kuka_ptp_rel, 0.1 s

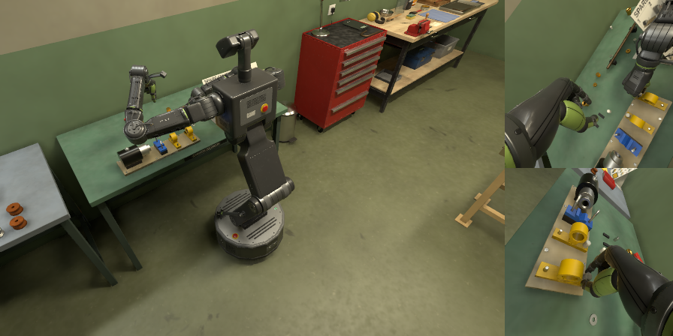R joints 74 3 -96 90 60 -48 20, 387 184 905, 3 1 -100, 26 96 1, 4, tips 15 34 124, 15 61 125, 6 45 63, -10 43 56, -22 42 51. L joints 55 78 -25 120 93 -84 9, 400 321 1156, -1 1 -100, -87 49 1, 14, tips 15 -26 124, 15 -67 125, 7 -43 74, -10 -40 66, -21 -39 60. Torso joints 473. Base. Camera -975 762 1980, 55 -44 -71, -63 -78 0

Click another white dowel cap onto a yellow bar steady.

R: PTP_REL {A1 -0.25, A2 -0.04, A3 -0.13, A4 -0.22, A5 -0.19, A6 0.20, A7 -0.08}
R: GRIP(0.0)
L: GRIP(13.8)
